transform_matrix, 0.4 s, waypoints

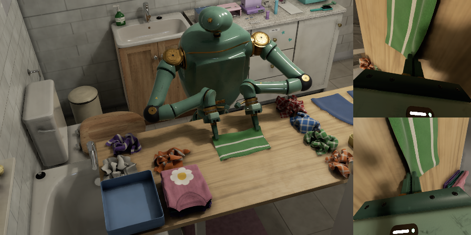R 431 -121 27, 61 0 -79, 79 0 61, 3. L 433 97 26, 61 0 -79, -79 0 -61, 3. Base. Camera 1736 -585 1243, -77 16 -62, 26 96 -7
right matrix: -0.003 0.791 0.611 0.431 1.000 0.002 0.002 -0.121 0.000 0.611 -0.791 0.027; gripper: 0.003
left matrix: 0.001 -0.789 0.614 0.433 -1.000 0.000 0.002 0.097 -0.002 -0.614 -0.789 0.026; gripper: 0.003
base: 0.000 0.000 0.000

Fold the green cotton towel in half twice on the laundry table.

right gripper: 0.030
left matrix: 0.005 -0.794 0.608 0.432 -1.000 -0.003 0.003 0.095 -0.001 -0.608 -0.794 0.027; gripper: 0.030
base: 0.000 0.000 -0.001
